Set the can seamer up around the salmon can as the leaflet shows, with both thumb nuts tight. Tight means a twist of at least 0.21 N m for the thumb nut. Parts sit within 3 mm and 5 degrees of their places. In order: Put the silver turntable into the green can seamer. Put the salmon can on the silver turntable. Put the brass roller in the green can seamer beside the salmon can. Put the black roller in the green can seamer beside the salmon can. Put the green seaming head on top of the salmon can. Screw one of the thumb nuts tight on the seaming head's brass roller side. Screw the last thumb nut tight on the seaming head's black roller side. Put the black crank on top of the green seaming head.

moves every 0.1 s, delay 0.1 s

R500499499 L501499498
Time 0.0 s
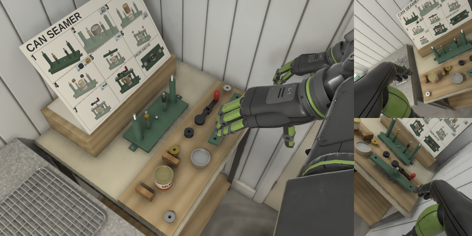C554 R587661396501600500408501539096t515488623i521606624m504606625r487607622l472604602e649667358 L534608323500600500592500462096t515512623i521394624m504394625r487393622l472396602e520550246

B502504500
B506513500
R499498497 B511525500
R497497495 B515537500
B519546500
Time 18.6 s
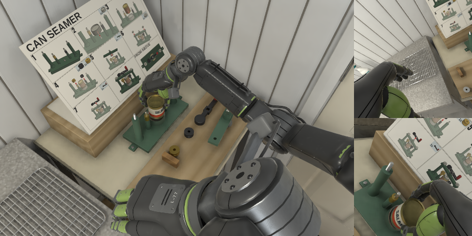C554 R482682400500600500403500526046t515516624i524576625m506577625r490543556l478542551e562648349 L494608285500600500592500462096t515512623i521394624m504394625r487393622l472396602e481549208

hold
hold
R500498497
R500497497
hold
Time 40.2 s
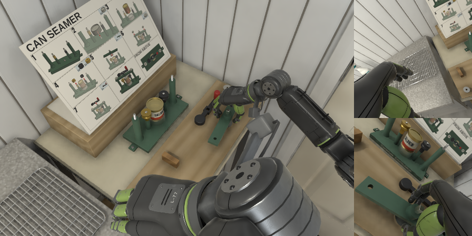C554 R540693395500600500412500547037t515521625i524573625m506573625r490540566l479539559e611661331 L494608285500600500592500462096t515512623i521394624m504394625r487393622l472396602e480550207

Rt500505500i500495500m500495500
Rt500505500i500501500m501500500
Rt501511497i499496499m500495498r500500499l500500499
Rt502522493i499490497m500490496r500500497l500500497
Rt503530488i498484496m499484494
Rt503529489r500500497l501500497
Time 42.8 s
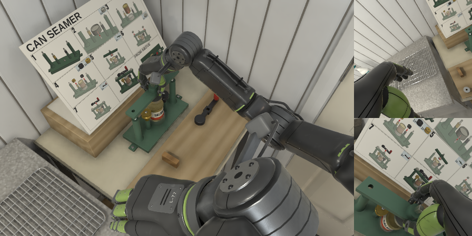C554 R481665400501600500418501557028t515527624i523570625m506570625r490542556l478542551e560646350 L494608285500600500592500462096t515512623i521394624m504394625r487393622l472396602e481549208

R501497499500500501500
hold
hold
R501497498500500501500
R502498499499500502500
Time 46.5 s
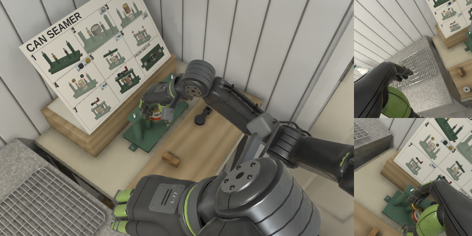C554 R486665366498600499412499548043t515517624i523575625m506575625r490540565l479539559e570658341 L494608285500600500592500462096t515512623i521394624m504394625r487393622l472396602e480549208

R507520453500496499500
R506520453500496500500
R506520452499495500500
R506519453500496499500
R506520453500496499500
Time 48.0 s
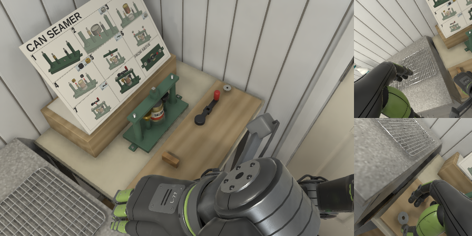C554 R493689314500600500406500534043t515517624i523575625m506575625r490540566l479539559e584673316 L494608285500600500592500462096t515512623i521394624m504394625r487393622l472396602e480549208

hold
R503509500500500499500t500503500i500499500m500498500
R504519502t501513498i500494499m500494498r500500498l500500499
R503523501t500504500i500498500m500498500r500500499l501500500
R501520500t501514497i500493499m500493498r500500498l500501498
R501512499t499496501i500501501m500501501r500500501l500500501
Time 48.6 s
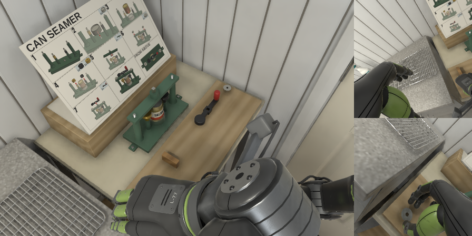C554 R494697314501600499406501534032t516525624i523572625m506572625r490540565l479539559e588673315 L494608285500600500592500462096t515512623i521394624m504394625r487393622l472396602e480549208

Rl500500501
Rt499491502
Rt500496501
Rt500505500i500494500m500495500
Rt500507500
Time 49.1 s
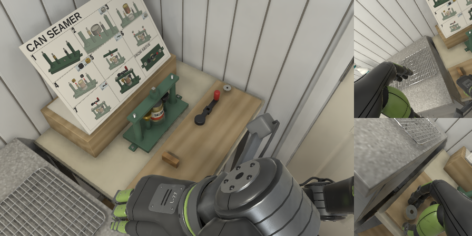C554 R494699314501600500406501534035t515522625i523571626m506571625r490540566l478539560e589673315 L494608285500600500592500462096t515512623i521394624m504394625r487393622l472396602e480549208

Rt500507500i500493500
Rt500506500i500493500m500495500
Rt500500499i500498499m500495500
R500499499t500502499i500497499m501500500
Rt501509498i499495499m500499499r500500499l500500499
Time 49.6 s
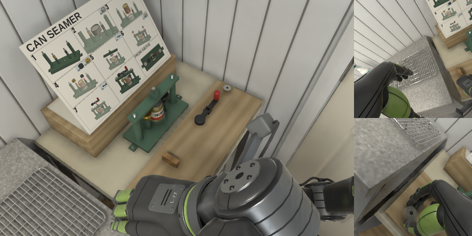C554 R494699314501600500406501534025t514526625i524565626m506565626r490540566l478539560e589673315 L494608285500600500592500462096t515512623i521394624m504394625r487393622l472396602e480549208

Rt502514497i499494499m500498498r500500497l501500497
Rm500496498
Ri499493498r500500497l501501497
Ri499492498r500500497l501501497
hold
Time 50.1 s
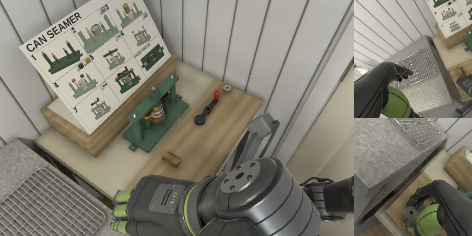C554 R494699314501600500406501534023t515528624i524565626m506566625r490540562l479540556e589673315 L494608285500600500592500462096t515512623i521394624m504394625r487393622l472396602e480549208

R500497500t501511497r500500497l500500498
R499488504501501500500
R497479510501502500500r500501497l500500498
R491475522500503500500
R486475533500504500500
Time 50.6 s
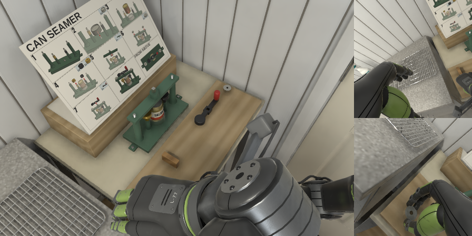C554 R492692320501600500407501537022t515528624i524565626m506566625r490541558l479540553e584673318 L494608285500600500592500462096t515512623i521394624m504394625r487393622l472396602e480549208

R485475539500504500500r500501498l500501499
R485475540500504500500
R485475539501504500500
R485474538501504501500t502511498r499501499l500501499
R485474539501504501500
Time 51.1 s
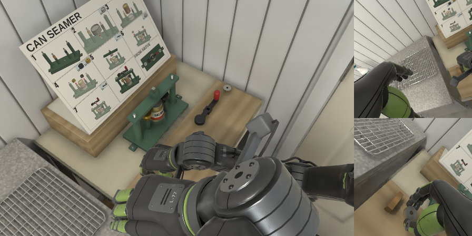C554 R484681340501600500410501543022t515528624i524565626m506566625r490542556l478541552e571667329 L494608285500600500592500462096t515512623i521394624m504394625r487393622l472396602e481549208

R485475539501504500500
R485474539500504500500
R485474539500504501500
R484474539501504501500
R485475538501504500500t502512497m500496499r500501500
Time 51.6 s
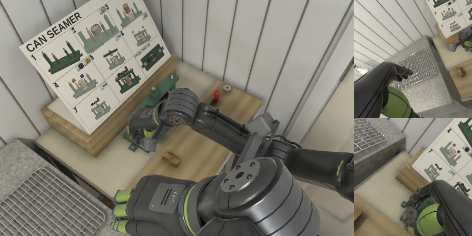C554 R475667362500600500413500550022t515528625i524565626m506566625r490542556l478542551e559656339 L494608285500600500592500462096t515512623i521394624m504394625r487393622l472396602e481549208

R485477538501505500500t502514496i499491497m500495498
R486483536501505501500t502515495i499490497m499494498
R491498525501504501500
R496512511501503501500t502515496
R499511502
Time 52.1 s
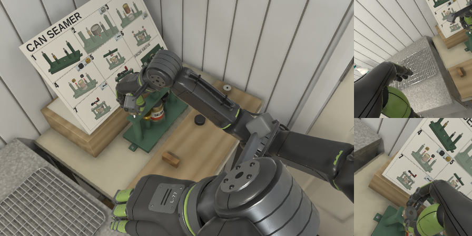C554 R468661379500600500417500556022t515529624i525565626m506565625r490543556l478542551e551649343 L494608285500600500592500462096t515512623i521394624m504394625r487393622l472396602e481549208

Rt502510498i498492498m500497500
hold
Rt502511497
hold
R500499499
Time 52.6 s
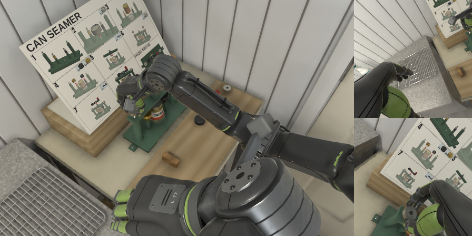C554 R467664380499600501418499557022t515528624i524565626m506565625r490543556l478542551e552649343 L494608285500600500592500462096t515512623i521394624m504394625r487393622l472396602e481549208

hold
R501500500
R501501500
R501502499
R501503498
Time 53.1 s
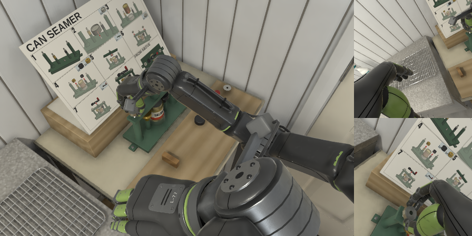C554 R467665380499600501418499557022t515528624i524565626m506565626r490543556l478542551e552650343 L494608285500600500592500462096t515512623i521394624m504394625r487393622l472396602e481549208

R501503498
R500503499
R500503499
R501502499
hold
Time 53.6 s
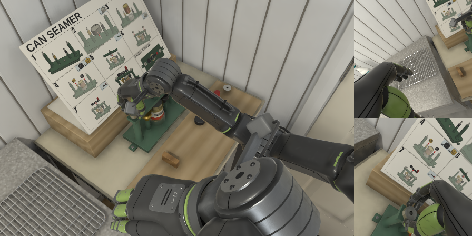C554 R467667380499600501418499557022t515528624i524565626m506565625r490543556l478542551e553650342 L494608285500600500592500462096t515512623i521394624m504394625r487393622l472396602e481549208

R501501498500500499500t501513497m501496498
Rt501514496i499490497
Rt501515496m500495498
R501500498t500508498i499495498m500498499
R500499498t501500500i499500500m499500500
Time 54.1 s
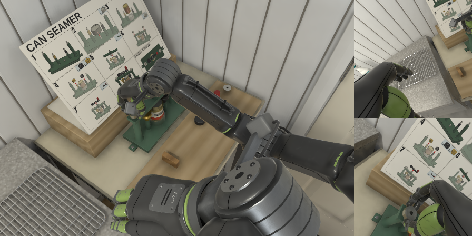C554 R467667380500600501418499557022t515528624i524565626m506565625r490543556l478542551e552650342 L494608285500600500592500462096t515512623i521394624m504394625r487393622l472396602e481549208

R500498499t500498500i499502500m500502500
Rt500496500i500504500m500504500
R496498491t500493500i500508500m500507500r500499502l500499501
R487498478499501500500r500500504l501497503
R492497477t500497500i500503500m500503500r500499504l500499504
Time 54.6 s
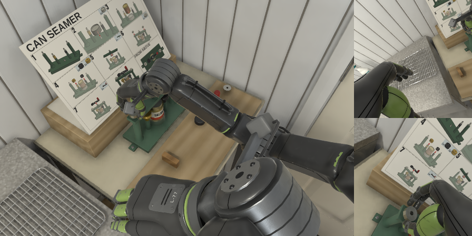C554 R465667376500600500418500557036t515521624i524573626m506572625r490542558l478540552e550650341 L494608285500600500592500462096t515512623i521394624m504394625r487393622l472396602e481549208

R509498488500500499500r500497504l501499503
R523499506t500501500r500497504l500501504
R526499520r500499504l501499504
R521500530m499495499r500501503l501499504
R511501531m498488498r500500502
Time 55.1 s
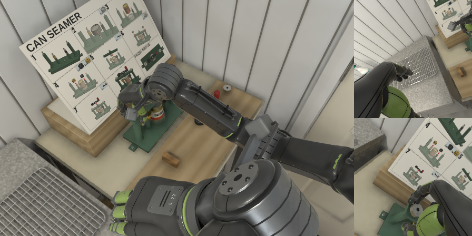C554 R470666378500600500417500556044t515521624i526578626m507581626r490540564l478539558e556651343 L494608284500600500592500462096t515512623i521394624m504394625r487393622l472396602e481549208

R498499522i498491499m500493499r500500502
R483498507m500499500
R475498490i500499499
R475498476i500501500
R483499470i500501500
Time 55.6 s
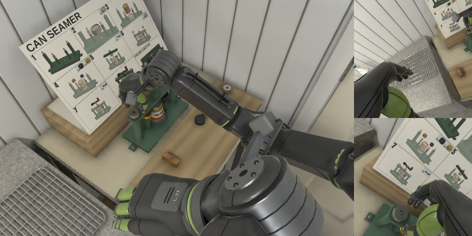C554 R466667384501600500418501558038t511519624i524571625m506572625r490540566l479539560e549647342 L494608285500600500592500462096t515512623i521394624m504394625r487393622l472396602e480549208

R493498468t507506500
R507499479
R520499492t501501500
R526499507
R525499520
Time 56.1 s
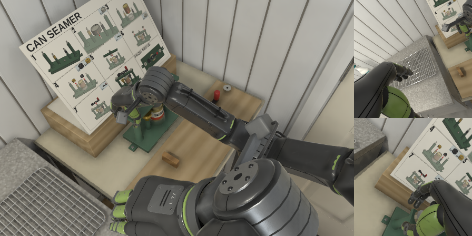C554 R468667374500600500418500557038t516522624i524572625m508577626r490540566l479539560e553652340 L494608284500600500592500462096t515512623i521394624m504394625r487393622l472396602e481549208

R520500530
R511501531m498488498
R498499523i498492500m499493499
R484498507i499496500m500499500
R476498490m500501500
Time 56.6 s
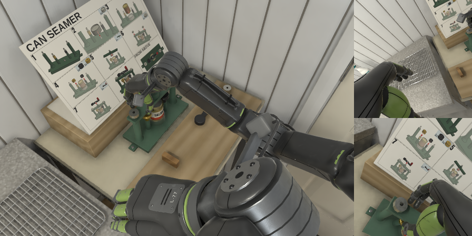C554 R470667386501600499418501557035t515521624i524572626m506571625r490540566l479539560e553648344 L495608285500600500592500461096t515512623i521394624m504394625r487393622l472396602e481549208

R475498476
R482499470i500501500
R493498469t506506500
R508499479
R520499492
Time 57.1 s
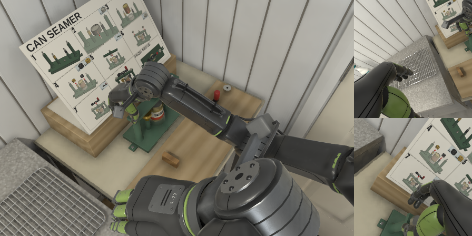C554 R463667373501600500418501557036t515521625i524572626m506572625r490540566l479539560e549651339 L494608284500600500592500462096t515512623i521394624m504394625r487393622l472396602e481549208

R526499507
R526499520
R520500530
R511501531m498488498
R498499523i498492499m499493499
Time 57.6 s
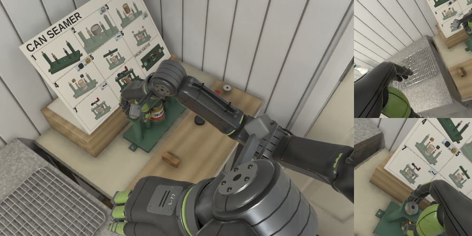C554 R472667382501600500418501557040t515522625i525578626m506574625r490540566l479539560e556651344 L494608284500600500592500462096t515512623i521394624m504394625r487393622l472396602e481549208

R484498507t500499500m500499500
R475498490i500499500
R475498476m500502500
R483498470
R493498468t506506500
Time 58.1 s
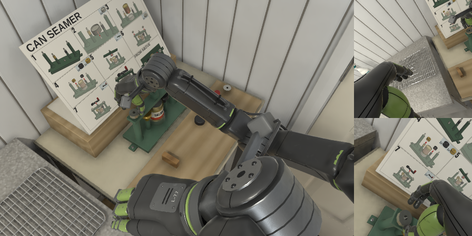C554 R464667380501600500418501557042t511515625i524572626m506572625r490540566l479539560e548648341 L494608285500600500592500462096t515512623i521394624m504394625r487393622l472396602e480549208

R507499479
R520500492
R526499507
R526499520
R520499530m499495499
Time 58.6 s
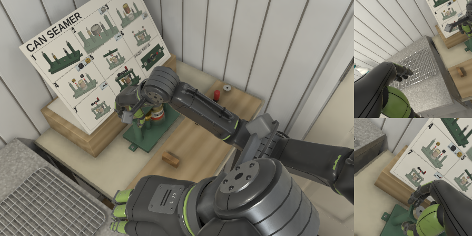C554 R469667375500600500418500557040t515521625i524572626m508581626r490540566l479539560e555652341 L494608284500600500592500462096t515512623i521394624m504394625r487393622l472396602e481549208

R510500531m498487498
R498500523i497492499
R484498507m500499500
R476498490i500499500
R475498476i500501500
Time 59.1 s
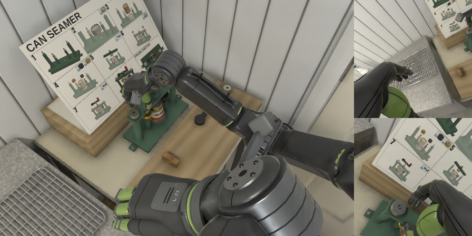C554 R468667386501600499418501557035t515522624i523572625m506571625r490540566l479539560e550648343 L495608285500600500592500461096t515512623i521394624m504394625r487393622l472396602e481549208

R482499470m500501500
R492499468
R507499478
R521499492
R527498508
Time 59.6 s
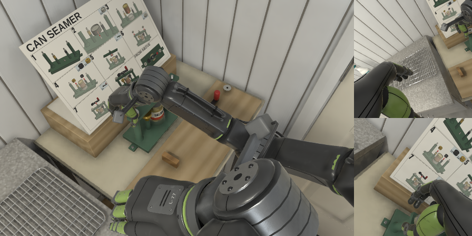C554 R464667373501600500418501557036t515521625i523573625m506572625r490540566l479539560e551652339 L494608284500600500592500462096t515512623i521394624m504394625r487393622l472396602e481549208

R526499520
R520500530
R510501531i500498500m497487498
R498499523i498491499
R484498507m500499500
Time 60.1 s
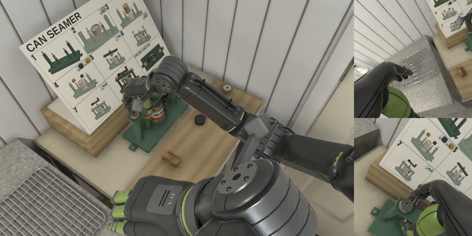C554 R472668385501600500418501557036t515522624i524574626m506572625r490540566l479539560e555649344 L494608285500600500592500462096t515512623i521394624m504394625r487393622l472396602e481549208

R475498490i500499500
R474498476i500501500m501502500
R483498470
R493498468
R507499479
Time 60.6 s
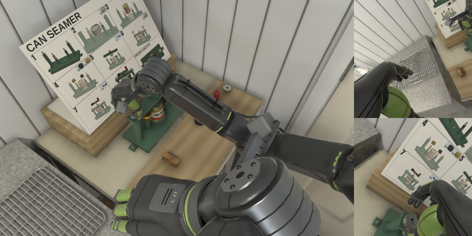C554 R462667377501600500418501557038t514519625i523572625m507572625r490540566l479539560e548649340 L494608285500600500592500462096t515512623i521394624m504394625r487393622l472396602e480549208

R520500491
R526499507
R525499520
R520499530
R511500531m497488498
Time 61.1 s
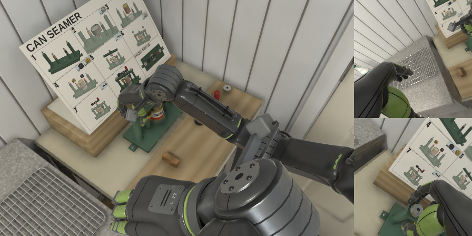C554 R470667378500600500417500556043t515521625i525577626m508581627r490540566l479539560e556652342 L494608284500600500592500462096t515512623i521394624m504394625r487393622l472396602e481549208

R504500524i498492499m499493499
Rm500498500
R499498500i500499500m500501500
R499498498
hold
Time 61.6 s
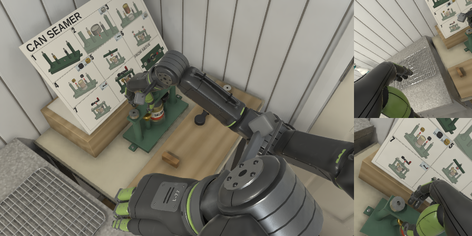C554 R473667386501600500418501557035t515522625i524572625m506572625r490540566l479539560e555649344 L494608285500600500592500462096t515512623i521394624m504394625r487393622l472396602e481549208

R494498498
R483498496500500501500
R476498488
R476498477501500501500
R483498469t502501500
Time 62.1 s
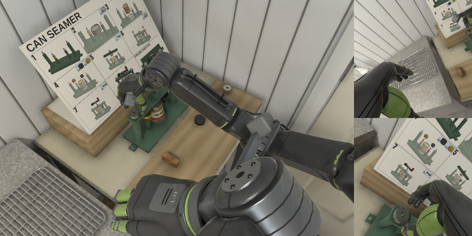C554 R465667384501600500418501558040t510518624i524572625m506572625r490540566l479539560e549648342 L494608285500600500592500462096t515512623i521394624m504394625r487393622l472396602e481549208

R492498467t508507500
R506499477t504506499
R519499491t501502499
R526499508t499500500
R526499521
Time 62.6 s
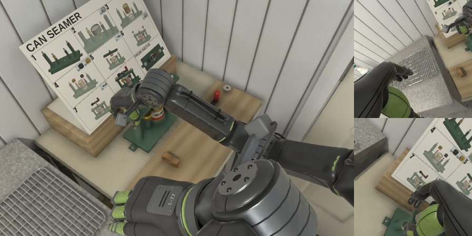C554 R467667373499600501418499557035t516522624i524572625m506573625r490540566l479539560e553653340 L494608284500600500592500462096t515512623i521394624m504394625r487393622l472396602e481549208

R520500530m499497500
R510500531m498489498
R497499521
R483498507i499496500m500499500
R475499490i500499500
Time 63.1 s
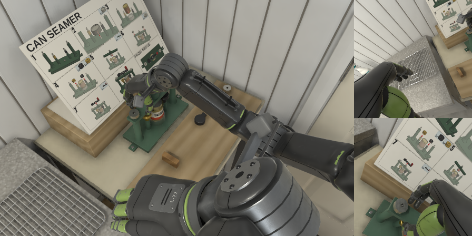C554 R469668386500600500418500557035t515521624i524572625m506571625r490540566l479539560e553649344 L495608285500600500592500462096t515512623i521394624m504394625r487393622l472396602e481549208

R475498477
R483498470t502501500i500501500m500501500
R492498467t509507500
R507499478
R520499491t501502500
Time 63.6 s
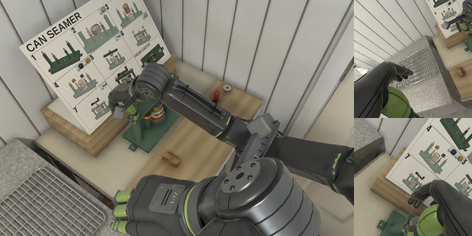C554 R462667374500600500418500557037t515521624i524572625m506572625r490540566l479539560e549651339 L494608284500600500592500462096t515512623i521394624m504394625r487393622l472396602e480549208

R526499507
R525499520t499500500
R519499530
R510500530m498489498
R497500522i498493499
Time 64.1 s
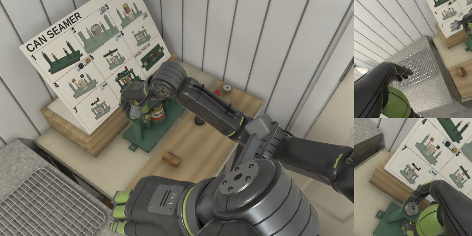C554 R472668383500600500418500557037t515522624i524575626m506573625r490540566l479539560e556651343 L494608285500600500592500462096t515512623i521394624m504394625r487393622l472396602e481549208

R483498507m500499500
R476498490i500499500
R475498477
R482498470
R492499467t509507500
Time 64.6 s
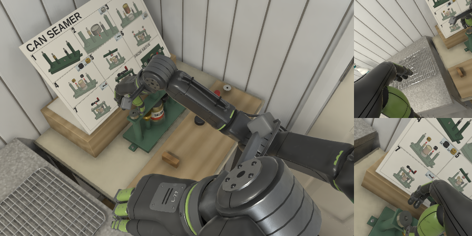C554 R463668380500600500418500557043t508514624i523572625m506572625r490540566l479539560e548649340 L494608285500600500592500461096t515512623i521394624m504394625r487393622l472396602e480549208

R507499478
R520499492t501501500
R526499507
R526499520
R520499530
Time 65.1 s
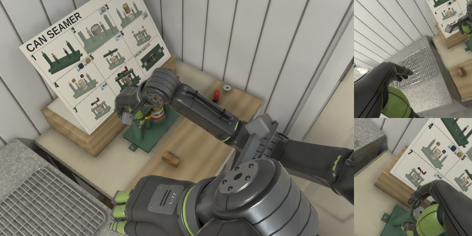C554 R468667374499600500418499557039t516522624i524572625m508579626r490540566l479539560e555653341 L494608284500600500592500462096t515512623i521394624m504394625r487393622l472396602e481549208

R510500531m498489498
R497500522m499494499
R483498507m500499500
R476498490m500501500
R475498476
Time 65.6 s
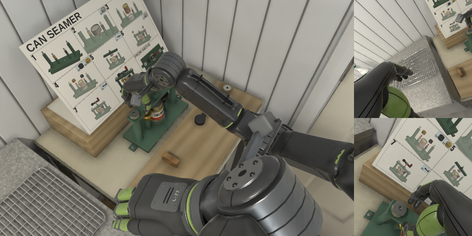C554 R466668385500600500418500557036t513520624i524572625m506571625r490540566l479539560e550648343 L495608285500600500592500462096t515512623i521394624m504394625r487393622l472396602e481549208

R482498469
R492499467t508507500
R507499478
R520499492t501501500
R526499508t499500500
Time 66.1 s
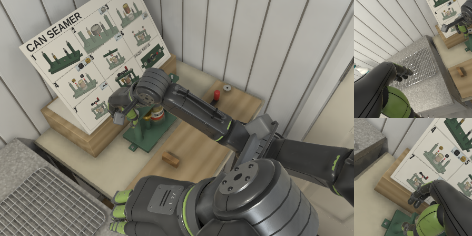C554 R464668373500600501418499557035t516522624i524572625m506572625r490540566l479539560e551653339 L494608284500600500592500462096t515512623i521394624m504394625r487393622l472396602e481549208

R525499520
R519499530
R510500531m498489498
R498499522
R483498507m500499500
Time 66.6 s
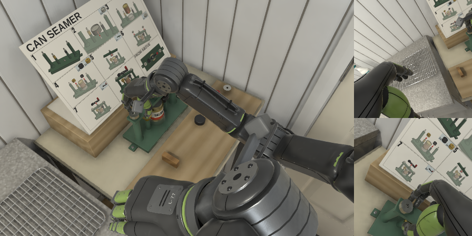C554 R471668386500600500418500557035t515522624i524572625m506571625r490540566l479539560e555650344 L494608285500600500592500462096t515512623i521394624m504394625r487393622l472396602e481549208

R475498490
R475498476
R483498469m500501500
R492499468t509507500
R507500479
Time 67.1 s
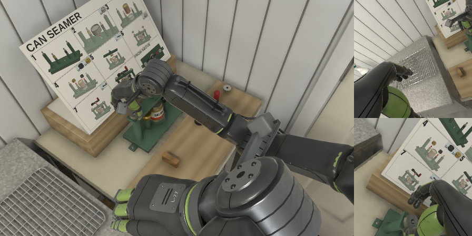C554 R462668375500600500418499557037t514520624i524572625m506572625r490540566l479539560e548650339 L494608284500600500592500462096t515512623i521394624m504394625r487393622l472396602e480549208

R520499491t501501500
R526498507
R525499520
R519500530
R510500531m498489498
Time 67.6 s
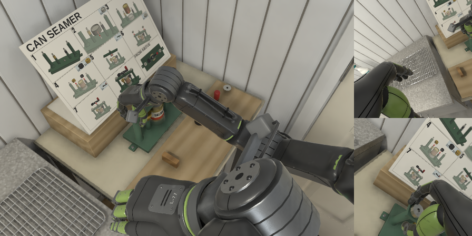C554 R471668380499600500418499557041t516521624i525578626m507577626r490540566l479539560e556652342 L494608284500600500592500462096t515512623i521394624m504394625r487393622l472396602e481549208

R497499522
R483498507m500499500
R476498490
R475498476
R482498469
